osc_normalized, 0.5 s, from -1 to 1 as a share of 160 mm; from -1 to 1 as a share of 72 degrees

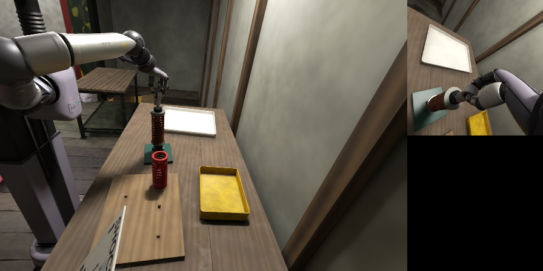R 462 -43 289, 0 0 -100, 73 69 0, 10, tips 13 29 103, 20 52 105, 5 52 105, -8 34 48. Base. Camera 572 -757 539, 10 86 -50, 99 -5 12

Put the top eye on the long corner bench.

[0.000, -0.002, 0.001, 0.000, 0.000, 0.007, 1.00, -0.001, -0.034, 0.018, 0.006, 0.015, 0.008, -0.001, 0.017, 0.005, -0.006, 0.008, -0.007, 0.000, 0.000, 0.000]
